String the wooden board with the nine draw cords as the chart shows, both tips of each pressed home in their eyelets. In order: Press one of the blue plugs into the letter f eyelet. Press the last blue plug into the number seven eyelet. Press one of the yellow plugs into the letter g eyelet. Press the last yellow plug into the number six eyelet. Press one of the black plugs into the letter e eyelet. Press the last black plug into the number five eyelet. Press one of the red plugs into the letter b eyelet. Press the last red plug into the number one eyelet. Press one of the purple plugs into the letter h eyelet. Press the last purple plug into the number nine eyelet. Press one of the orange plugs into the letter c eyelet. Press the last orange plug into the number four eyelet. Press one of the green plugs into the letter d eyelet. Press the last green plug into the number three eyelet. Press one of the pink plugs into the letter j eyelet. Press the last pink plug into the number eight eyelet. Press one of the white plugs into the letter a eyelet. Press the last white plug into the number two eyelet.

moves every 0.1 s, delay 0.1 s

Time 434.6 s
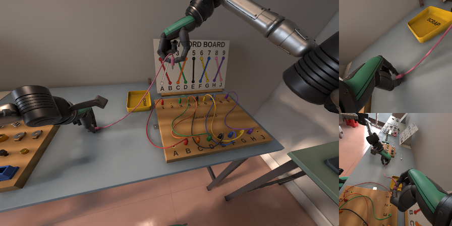C543 R501533350499595470400500504002t518533607i518556609m507545563r490543556l478542551e570514302 L430586321500600500535500406001t515466625i517443625m507457572r490460564l478461558e377534238

Lt501487496i501511496m500500497r500500497l501499498
Lt501488496m500500497l501500498
Lm500500497r500500497l500500498
Lm500500497l500500498
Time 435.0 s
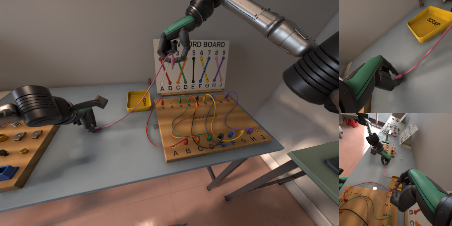C543 R501533350499595470400500504002t518533607i518556609m507545563r490543556l478542551e570514302 L430587321500600500535500406001t515466624i516443625m507456568r490460561l479460555e377534238

L500499500m500500497r500499497l500500498
L500496500
L502490500501501499500m500500497r500499498l500499498
L505484500
